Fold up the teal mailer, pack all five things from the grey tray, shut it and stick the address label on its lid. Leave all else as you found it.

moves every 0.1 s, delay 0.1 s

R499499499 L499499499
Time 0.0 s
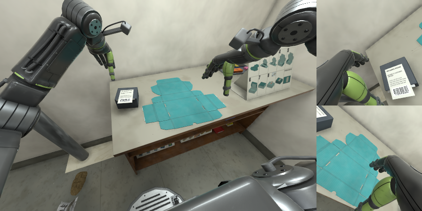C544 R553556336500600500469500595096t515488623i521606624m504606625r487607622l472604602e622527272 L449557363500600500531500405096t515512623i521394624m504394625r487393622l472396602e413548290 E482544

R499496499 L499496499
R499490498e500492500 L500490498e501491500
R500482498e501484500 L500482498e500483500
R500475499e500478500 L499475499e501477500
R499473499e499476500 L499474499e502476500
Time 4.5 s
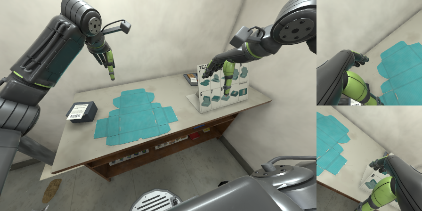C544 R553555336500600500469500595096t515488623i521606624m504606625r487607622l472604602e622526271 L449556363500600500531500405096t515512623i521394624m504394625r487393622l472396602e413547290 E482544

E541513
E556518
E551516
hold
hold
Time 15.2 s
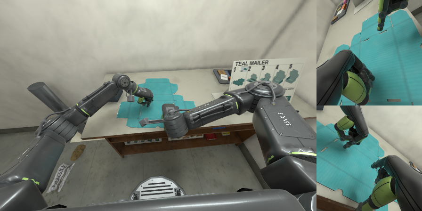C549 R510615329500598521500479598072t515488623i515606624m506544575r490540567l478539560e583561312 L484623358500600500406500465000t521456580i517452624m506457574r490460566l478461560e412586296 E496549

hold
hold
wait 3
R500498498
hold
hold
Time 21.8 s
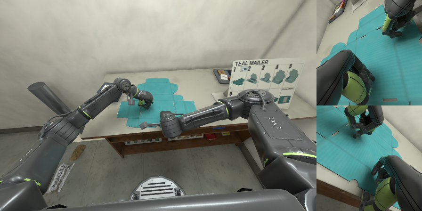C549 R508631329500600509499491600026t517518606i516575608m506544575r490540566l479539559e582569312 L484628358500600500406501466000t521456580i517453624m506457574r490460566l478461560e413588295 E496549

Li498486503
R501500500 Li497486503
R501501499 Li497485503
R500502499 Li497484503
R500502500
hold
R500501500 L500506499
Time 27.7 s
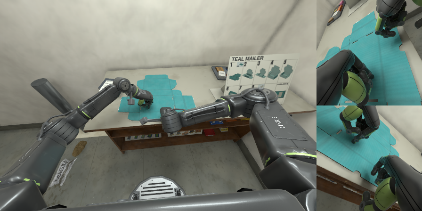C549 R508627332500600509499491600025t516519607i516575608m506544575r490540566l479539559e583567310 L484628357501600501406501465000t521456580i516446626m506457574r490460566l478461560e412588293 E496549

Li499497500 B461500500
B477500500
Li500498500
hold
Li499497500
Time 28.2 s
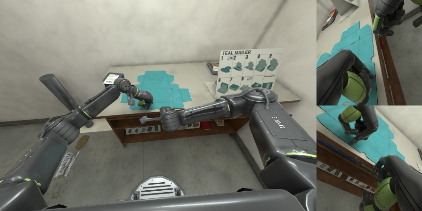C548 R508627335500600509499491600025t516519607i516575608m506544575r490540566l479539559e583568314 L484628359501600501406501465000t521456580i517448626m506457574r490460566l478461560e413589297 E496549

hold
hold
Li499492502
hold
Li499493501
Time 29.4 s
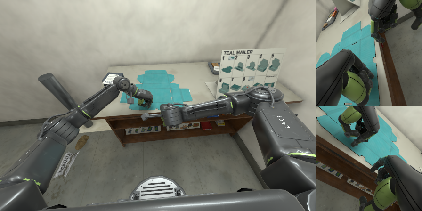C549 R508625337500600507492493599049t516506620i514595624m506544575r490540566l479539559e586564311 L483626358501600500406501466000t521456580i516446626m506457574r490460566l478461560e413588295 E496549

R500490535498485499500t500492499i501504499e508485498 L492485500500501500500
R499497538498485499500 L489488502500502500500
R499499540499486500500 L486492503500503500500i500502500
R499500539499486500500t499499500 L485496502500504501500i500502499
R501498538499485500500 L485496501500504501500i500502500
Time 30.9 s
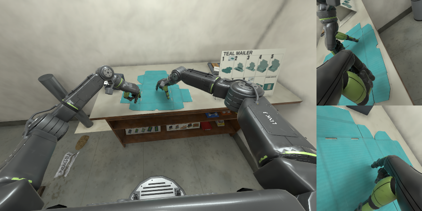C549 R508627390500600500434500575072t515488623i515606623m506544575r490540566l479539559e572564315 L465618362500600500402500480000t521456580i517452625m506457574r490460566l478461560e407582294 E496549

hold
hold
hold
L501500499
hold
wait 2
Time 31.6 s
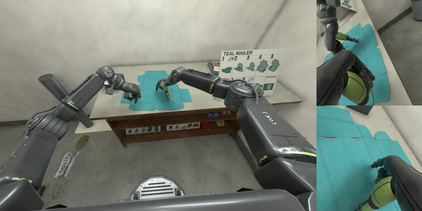C549 R508627390500600500434500575072t515488623i515606623m506544575r490540566l479539559e572564315 L465619362500600500402500480000t521456580i517452625m506457574r490460566l478461560e407582294 E496549

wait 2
Lt500500502i499497501
Lt499501515i498483504
Lt497517537i497463504
Lt495545540i499453499l501500500
Lt495551526
Lt497538507i500477495
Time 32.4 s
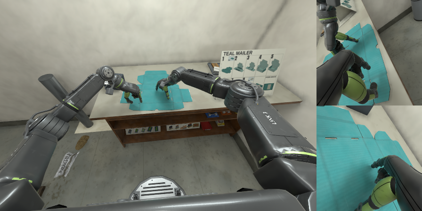C549 R508627390500600500434500575072t515488623i515606623m506544575r490540566l479539559e572564315 L465619362500600500402500480036t517484623i515409628m506457574r490460566l478461560e407582294 E496549

Lt499517498i500490497
Lt500507498
Lt500503499
hold
hold
R501500499
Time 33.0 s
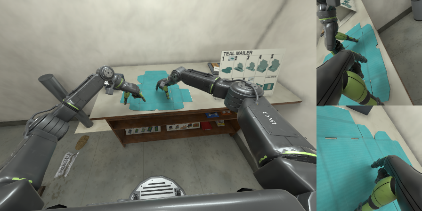C549 R508627390500600500434500575072t515488623i515606623m506544575r490540566l479539559e572564315 L465619362500600500402500480072t515512623i515394624m506457574r490460566l479461560e407582294 E496549

R501502499
R500503499
R500504498
R500504498
R501503499
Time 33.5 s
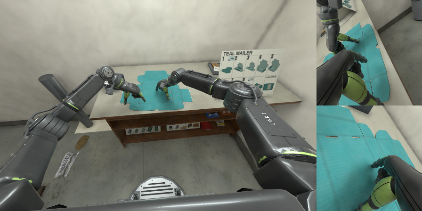C549 R508630390500600500434500575072t515488623i515606623m506544575r490540566l479539559e572565315 L465619362500600500402500480072t515512623i515394624m506457574r490460566l479461560e407582294 E496549

R501503499
R500504499
R500505499
R501505498
Rt500503501
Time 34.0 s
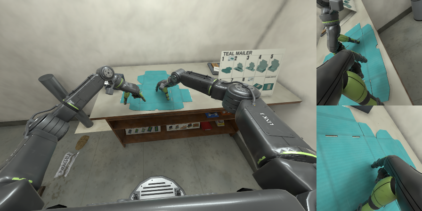C549 R507630391500600500434500575074t515486622i515606623m506544575r490540566l479539559e571566315 L465618362500600500402500480072t515512623i515394624m506457574r490460566l479461560e407582295 E496549

Ri500499500
hold
Rt501504501
hold
Ri500497501
Rt500505502i500496502
Ri500494502
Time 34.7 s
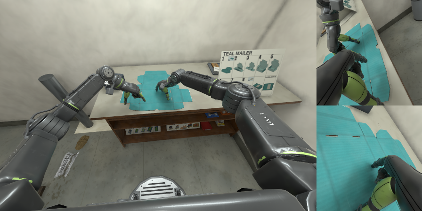C549 R507630391500600500434500575074t515486622i515606623m506544575r490540566l479539559e571566315 L465618362500600500402500480072t515512623i515394624m506457574r490460566l479461560e407582295 E496549

Ri500493502
Rt501506502i501493502
Ri501493502
Rt501507502i501492502
Ri501491502
Ri500491502
R502505496t500508502i500490502
R502506493499499499500i500490502
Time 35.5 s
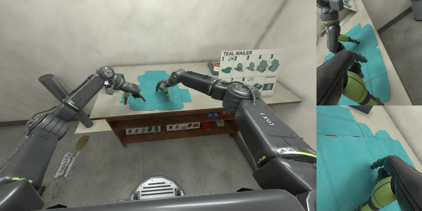C549 R507630391499600501434499575072t515487623i516603624m506544575r490540566l479539559e571566315 L465618362500600500402500480072t515512623i515394624m506457574r490460566l479461560e407582295 E496549

R502505489t501507502i501489503
R502506485499499499500
R502506483
R503506482499499499500t504501500
R503506481t505499500i501494501
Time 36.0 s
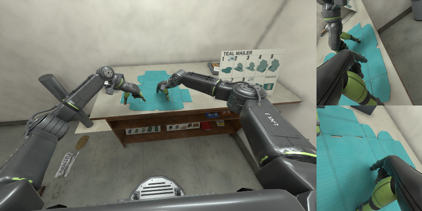C549 R508630386500600501433499574062t512493624i515597626m506544575r490540566l479539559e575565314 L465619362500600500402500480072t515512623i515394624m506457574r490460566l479461560e407582295 E496549

R503506481499498500500t505497499i501495501
R502506482t505496499i501496501
R502506482t505498499i502497501
R502505482498499499500
R502505482t504500500i502496501
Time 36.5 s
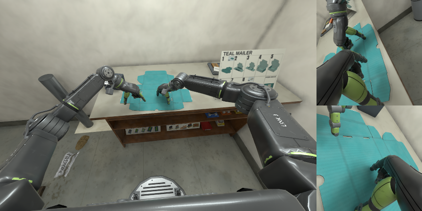C549 R508630379499600501432499573064t516491623i515598626m506544575r490540566l479539559e582565312 L465619362500600500402500480072t515512623i515394624m506457574r490460566l479461560e407582295 E496549

R502505483499498499500i502496501
R502505482t501500500
R503505482t501500500i501497501
R503505482499499500500t501500500
R502505483499498500500
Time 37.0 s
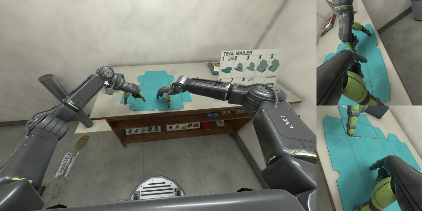C549 R509630371500600501430499572064t517492623i516599626m506544575r490540566l479539559e587564311 L465618362500600500402500480072t515512623i515394624m506457574r490460566l479461560e407582295 E496549

R502506483t501500500i501497500
R502505483499499499500i501498500
R503505482499499499500
R503505484
R502506487499499500500
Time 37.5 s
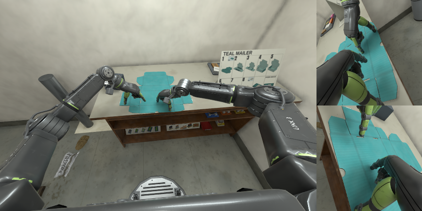C549 R509630364500600501428499570064t516493623i516600625m506544575r490540566l479539559e591564309 L465619362500600500402500480072t515512623i515394624m506457574r490460566l479461560e407582295 E496549

R502506490
Ri500495501
hold
Ri500494502
Ri500493502
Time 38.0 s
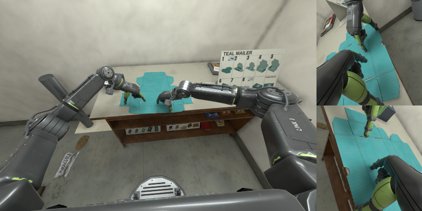C549 R509630361500600501428499569064t515493623i516600625m506544575r490540566l479539559e592564308 L465618362500600500402500480072t515512623i515394624m506457574r490460566l479461560e407582295 E496549

Rt504499500
hold
hold
hold
Ri501495501
hold
Rt505499500
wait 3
Rt503499499
hold
Rt502500500
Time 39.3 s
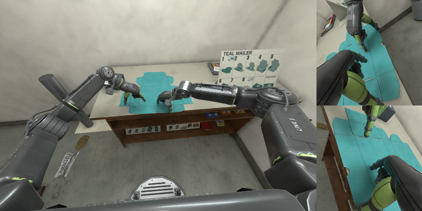C549 R509630361499600501428499569065t518492623i515600625m506544575r490540566l479539559e592564308 L465618362500600500402500480072t515512623i515394624m506457574r490460566l479461560e407582295 E496549

Rt502501501
Ri501493501
Rt500502501
Rt498501500
Ri501492502
Ri501491502
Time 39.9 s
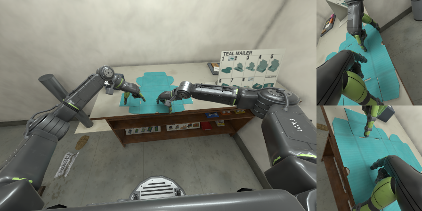C549 R509630361499600501428498569066t520491623i515600625m506544575r490540566l479539559e593565308 L465618362500600500402500480072t515512623i515394624m506457574r490460566l479461560e407582295 E496549

hold
hold
Rt498500500
hold
hold
Rt498501500
hold
hold
Rt498501500
hold
Rt498501500
hold
hold
Rt497501500
hold
hold
hold
hold
hold
hold
Rt497501500
hold
hold
hold
hold
hold
hold
Rt497501500
Ri502491502
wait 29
R504499496t499511503i500486501 L503499499
R506493494t500517497i500485495 L506499499
R509490493501502499500t499516492i499488492 L510499498
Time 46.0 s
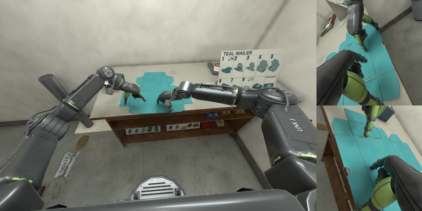C549 R510629361499600501428499569062t516493623i516596626m506544575r490540566l479539559e593564307 L466619362500600500402500480072t515512623i515394624m506457574r490460566l479461560e408582295 E496549

R510489493503506501500t499511488i500490483 L512500497
R508494494505509503500t501511486i501491487 L512500497
R506500495506511503500t500507497i500496499m500500499 L511501498500499500500
R506503495507512503500t501517493i502488497m500500497r500501498l500501498 L511501499
R506503495507513503500t500500499i500502499m500499500r500501500l500500501 L512501499
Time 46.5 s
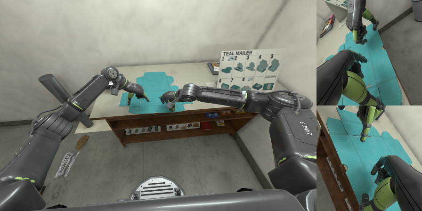C549 R514627358497600507437492577029t516516610i516576610m506544575r490540566l479539559e599565303 L471619361500600500402500479072t515512623i515394624m506457574r490460566l479461560e410583296 E496549

R506503495507513504500t500506498i501494495m500499499r500501499l500500499 L513500499
R506503494507512504500t500495499i499505499m500500501r500500501l500500501 L512500499
R506502494507512503500t500497498i500502499 L511501499
R506501495507512503500l500500501e502513494 L511501499501499500500
R506501495507513503500r500500501 L511501500
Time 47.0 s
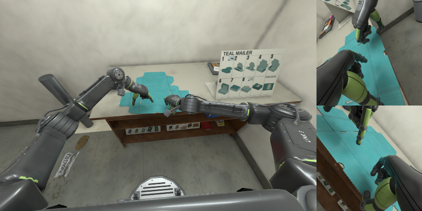C549 R517628356493597521458478588023t516520607i516574608m506544574r490540565l479539559e602574298 L478620361500600500402500479072t515512623i515394624m506457574r490460566l479461560e413583298 E496549

R506502495508513503500 L510501500
R505502494508512504500 L510500500
R505501494507511504500 L510500499
R504501496505510503500 L508500499
R502500497504507502500 L506500498500499500500
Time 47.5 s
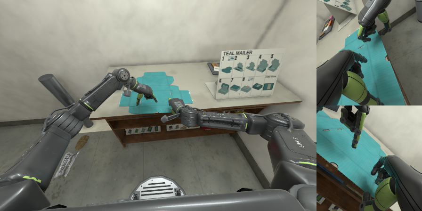C549 R521629354493593536481463591026t516519606i516575608m506544574r490540566l478539560e603582294 L484621362500600500402500478072t515512623i515394624m506457574r490460566l479461560e417584299 E496549

R501500498
L501499499500500500500
hold
hold
L499499499
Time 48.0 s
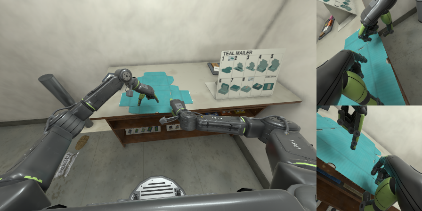C549 R521630354494592539487460591026t516519606i516575608m506544574r490540566l478539560e602585294 L486621362500600500403500478072t515512623i515394624m506457574r490460566l479461560e418584299 E496549

hold
L498499499
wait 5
R499499498
R499499496 B502500500
R500499494 B505500500
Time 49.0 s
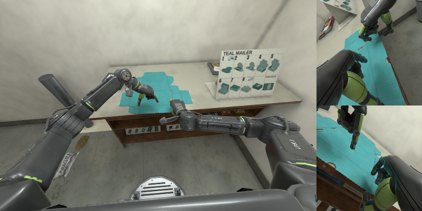C549 R521629354494592539487460591026t516519606i516575608m506544574r490540566l478539560e602585294 L485621362500600500403500478072t515512623i515394624m506457574r490460566l479461560e418584299 E496549

R501500493 L499499499 B507500500
R501500492 B508500500
R500499489e501499499 B510500500
R500498487 B512500500
R500498486 B514500500
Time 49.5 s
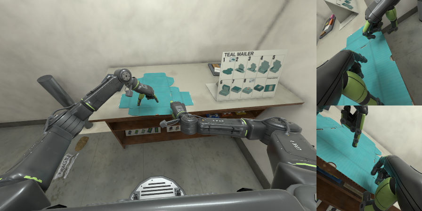C549 R521630349494592540487460591026t516519606i516575608m506544574r490540566l478539560e603585292 L485621362500600500403500478072t515512623i515394624m506457574r490460566l479461560e418584299 E496549

R501500485 B514500500
R501500484 B515500500
R501499483 B516500500
R501499483 B516500500
R501499484e501501498 B516500500
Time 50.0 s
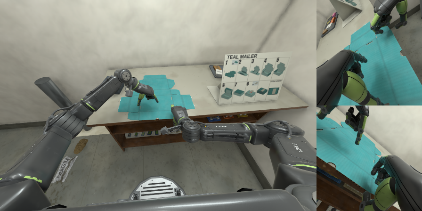C549 R522630341494592540487460591026t516519606i516575608m506544574r490540566l478539560e604586290 L485621362500600500403500478072t515512623i515394624m506457574r490460566l479461560e418584298 E496549

R500499484 B515500499
R500499485 B515500499
R500499485 B514500500
R501499487 B512500500
R501499488 B511500500
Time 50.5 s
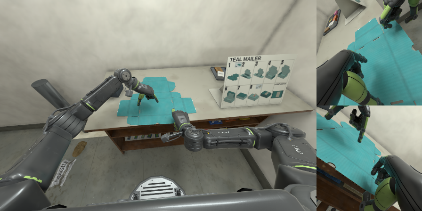C549 R522629333494592540487460591026t516519606i516575608m506544574r490540566l478539560e606588288 L485621362500600500403500478072t515512623i515394624m506457574r490460566l479461560e418584298 E496549

R500499489 B509500500
R499499492 B507500500
R500499494 B505500500
R500499495 B504500500
hold
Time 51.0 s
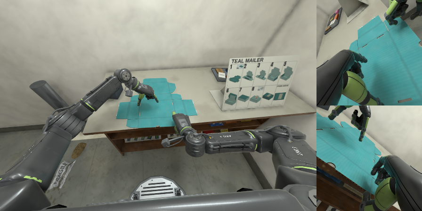C549 R523629329494592539487460591026t516519606i516575608m506544574r490540566l478539560e606589287 L485621361500600500403500478072t515512623i515394624m506457574r490460566l479461560e418584299 E496549

hold
hold
hold
hold
hold
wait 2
